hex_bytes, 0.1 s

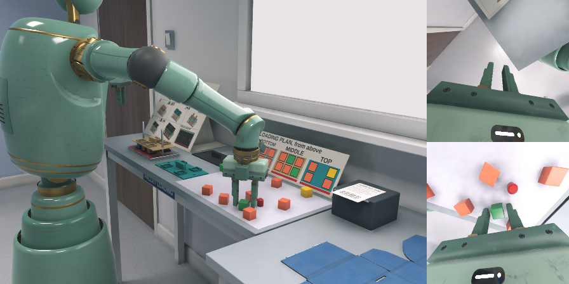R 85 419 985, 0 100 1, 94 1 -33, 37. L -430 285 1845, 1 100 0, -27 1 -96, 20. Base. Camera 441, 0 25 97, 100 0 0

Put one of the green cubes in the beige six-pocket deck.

7FF7FC7FB800800800D5F800800800800800800D10800800800
